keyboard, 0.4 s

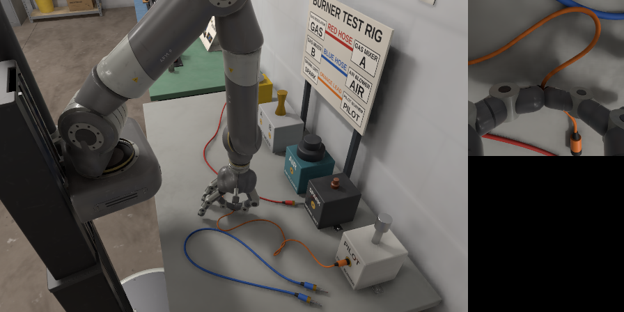R -16 781 688, -11 99 1, -99 -11 11, 0, tips 0 -13 158, 30 94 176, 0 6 161, -30 95 176. Base. Camera 804, -1 64 77, 100 2 0

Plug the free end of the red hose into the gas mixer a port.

> d13 f13 s29 e1
